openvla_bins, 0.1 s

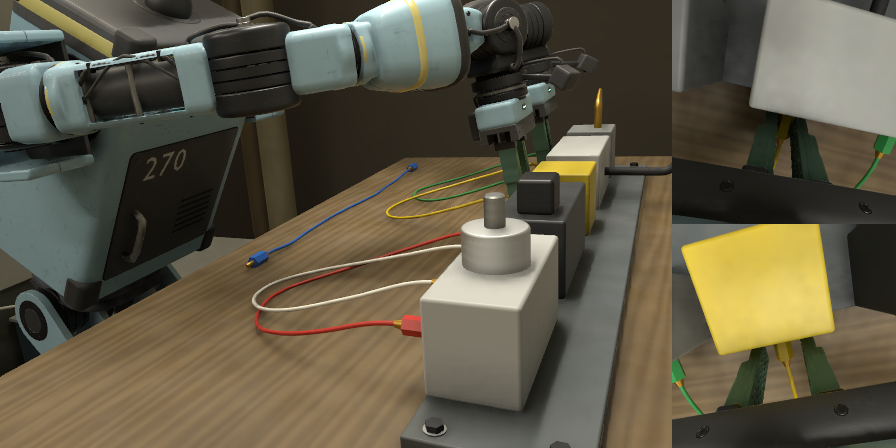R 243 -44 824, 24 95 18, -45 28 -85, 32. L 336 -104 1003, 24 95 19, -45 28 -85, 14. Base. Camera 263, -9 -96 -27

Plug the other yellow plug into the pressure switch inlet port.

128 128 128 128 128 128 75 129 128 127 128 128 128 1 128 128 128
